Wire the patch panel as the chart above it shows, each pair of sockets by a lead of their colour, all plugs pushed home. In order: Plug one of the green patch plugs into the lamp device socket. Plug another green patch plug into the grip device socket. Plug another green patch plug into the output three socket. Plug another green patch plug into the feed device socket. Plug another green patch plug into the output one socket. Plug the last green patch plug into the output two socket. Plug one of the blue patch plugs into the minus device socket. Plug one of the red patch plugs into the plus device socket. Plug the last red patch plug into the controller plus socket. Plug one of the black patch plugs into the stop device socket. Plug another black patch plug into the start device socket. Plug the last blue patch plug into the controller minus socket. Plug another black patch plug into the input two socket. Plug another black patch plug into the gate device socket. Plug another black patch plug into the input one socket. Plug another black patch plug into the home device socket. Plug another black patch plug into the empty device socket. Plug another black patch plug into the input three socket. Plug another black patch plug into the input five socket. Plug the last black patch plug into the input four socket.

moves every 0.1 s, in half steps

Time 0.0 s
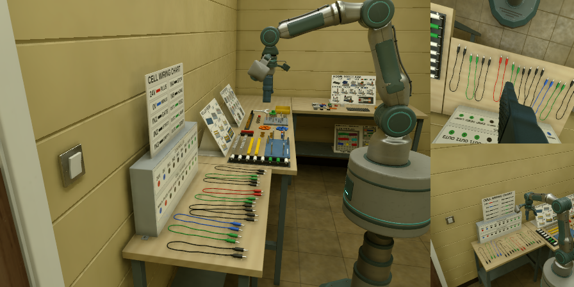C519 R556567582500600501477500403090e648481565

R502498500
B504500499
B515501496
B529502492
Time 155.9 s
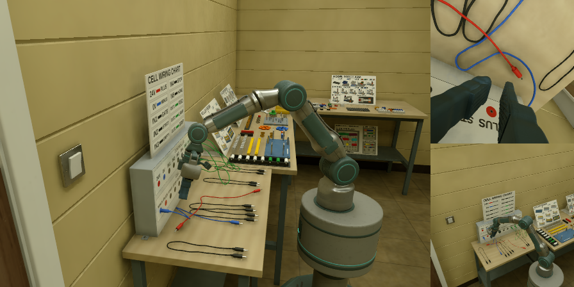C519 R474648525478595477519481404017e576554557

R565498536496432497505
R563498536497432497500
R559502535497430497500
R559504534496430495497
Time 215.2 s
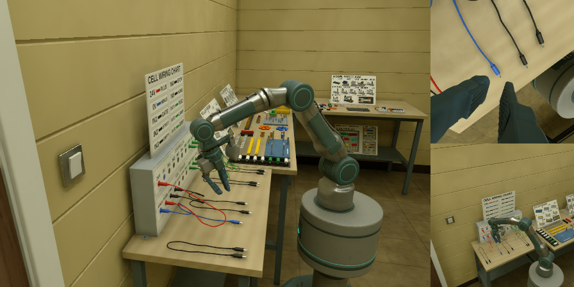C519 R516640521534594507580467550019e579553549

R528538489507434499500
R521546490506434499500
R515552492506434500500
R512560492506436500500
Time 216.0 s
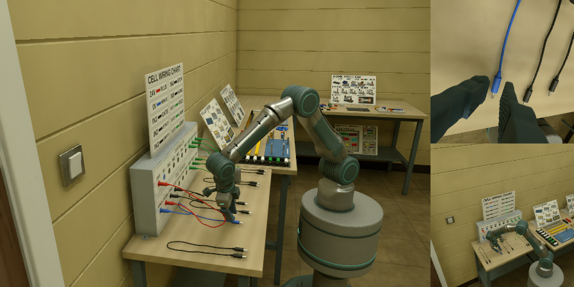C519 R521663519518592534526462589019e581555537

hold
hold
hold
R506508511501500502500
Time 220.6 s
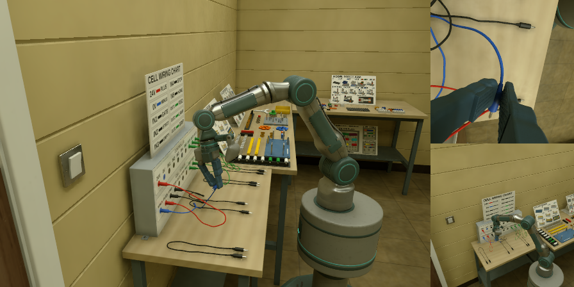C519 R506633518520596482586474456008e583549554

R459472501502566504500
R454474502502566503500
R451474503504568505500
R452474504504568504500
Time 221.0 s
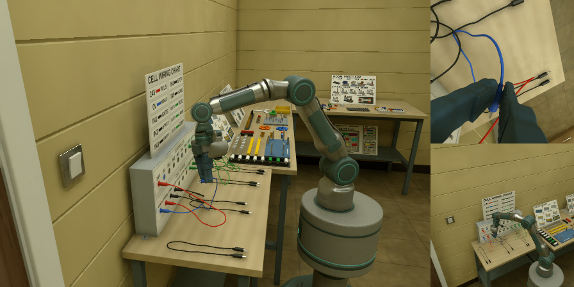C519 R496628519508597478554478419008e582549555

R449474502505566504500
R445476499505566503500
R440482493505566504500
R437490489503566503500
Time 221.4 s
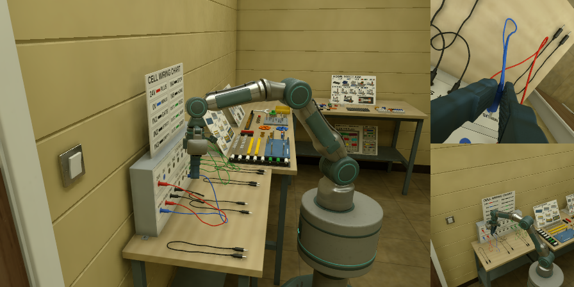C519 R483624518496598481510482402008e579552554

R435500490504556503500
R438508495502544502500
R450506502502524502500
R466502505500508502500
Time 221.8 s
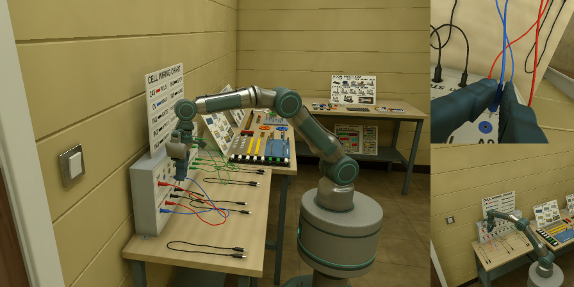C519 R470626517491598485483484403008e570560551

R485498505
hold
R502496502500500500500
hold
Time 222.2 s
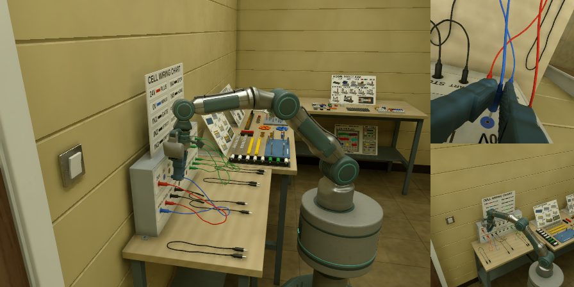C519 R469626518491598485483483403008e568561551

hold
hold
hold
R498500502
R494502503500502502500
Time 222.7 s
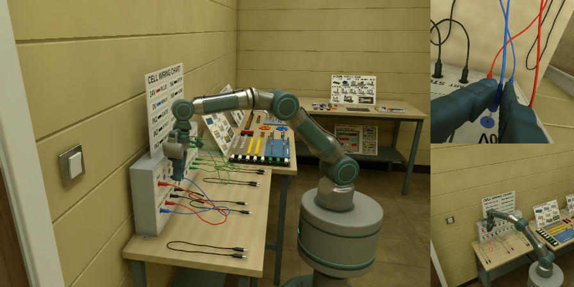C519 R468626518491598485483483403008e567562551

R491502504
R491498504
R487498505
R487498505
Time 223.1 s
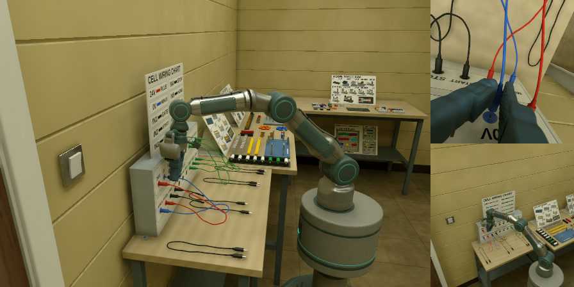C519 R465627518490598485482483403008e565564551

R493498504
hold
hold
hold
R491498506
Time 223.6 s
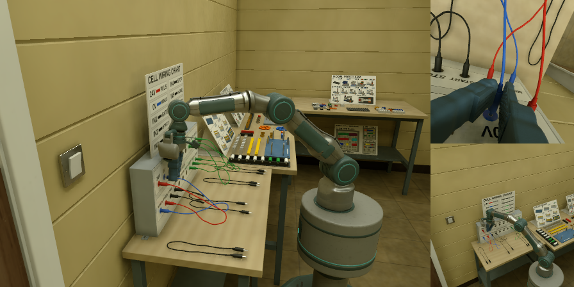C519 R465627518490598485482483403008e564565551

R483498507
R481498508
R481498508
hold
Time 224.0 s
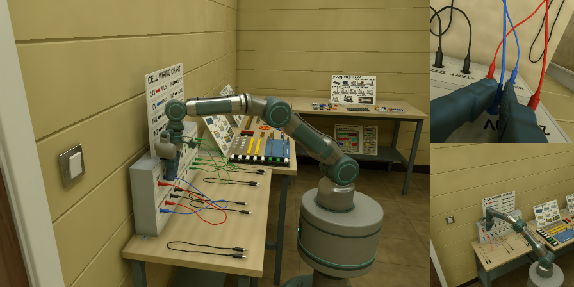C519 R462627519491598485482483403008e560570551

hold
R494498503
R498498502
hold
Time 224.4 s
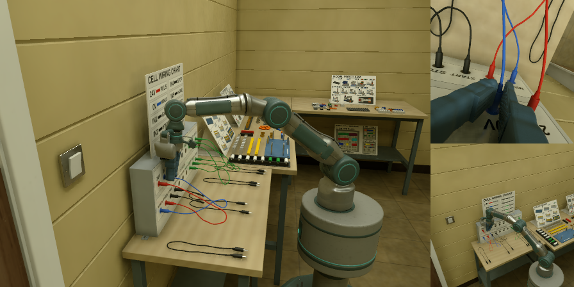C519 R462627519491598485482483403008e560569551

R499496504
hold
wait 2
R499496504500500502514
R499496504500500502509
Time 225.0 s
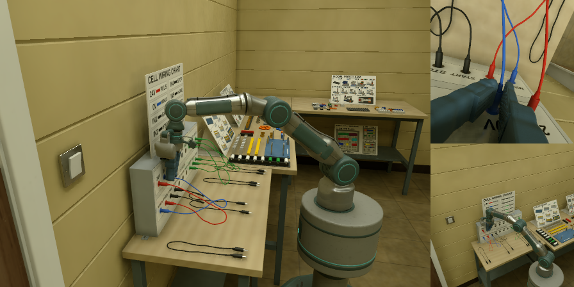C519 R462627519491598485483483403010e561569551

hold
hold
R511486502500498500500
R525468501498490500500
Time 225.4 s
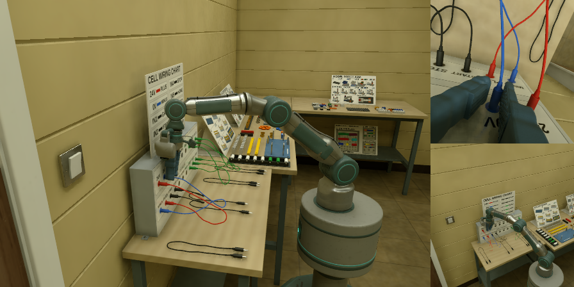C519 R462625519491598485484483403017e561568551

R546460498498474500500
R568468495496454501500
R578486492496438500504
R578498496496434500500
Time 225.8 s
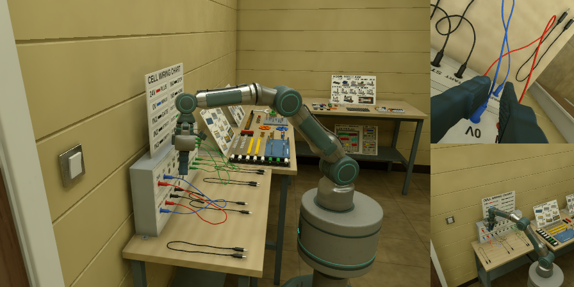C519 R476621518496598480520481404018e570559553

R573508499494434497500
R567514503495432497500
R562516507495432496497
R559516509497434496500
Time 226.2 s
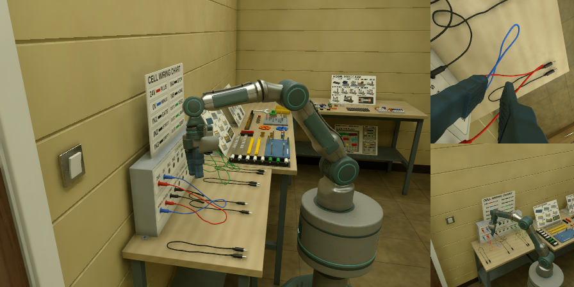C519 R490624518509597477563477426021e576553555

R556516511498434496500
R554520509497432494500
R553522510498432494500
R551524512498434494500
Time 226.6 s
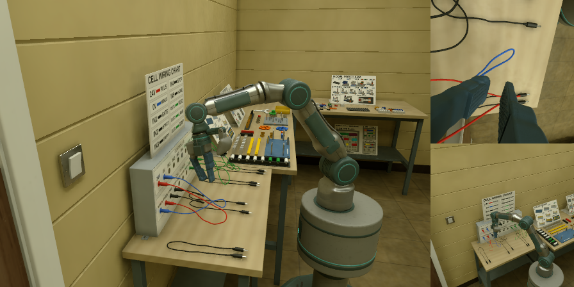C519 R501629520522596483590474466018e578552554

R547522515500434496500
R546524518501434496500
R544524518501434494500
R544528519502432494500
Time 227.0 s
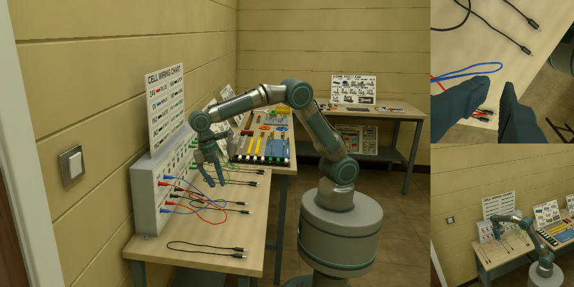C519 R510635523531595496595470513018e579552552

R543532520502432494500
R543532520503434496500
R542534521503434497500
R539536524503434497500
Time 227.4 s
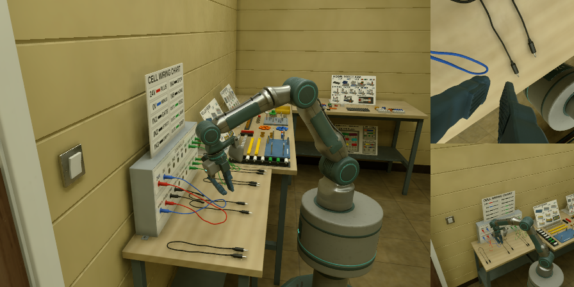C519 R519643527531594514576467556018e583550550

R540538527504434498500
R542542528505434497500
R541548527506434497500
R539556528503438498500
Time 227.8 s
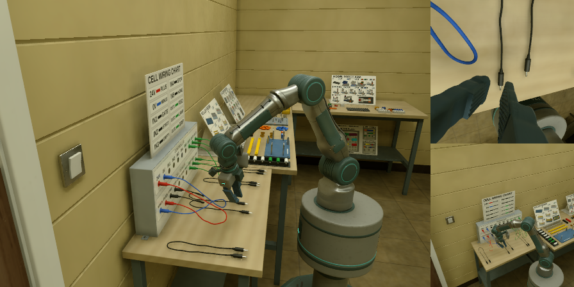C519 R528654533522593530540463584018e588547548

R532556527502454499500
R523550523503474501500
R512536515
R506516506500498500500
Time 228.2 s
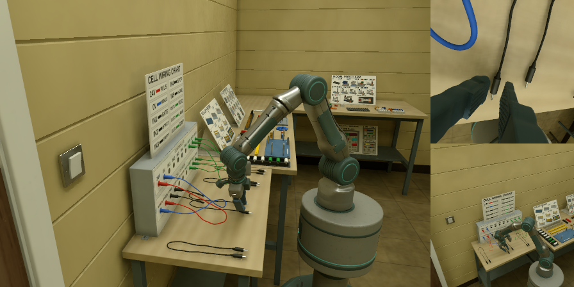C519 R532664537517592535524462589018e590547547

hold
hold
R505508509
R507520517
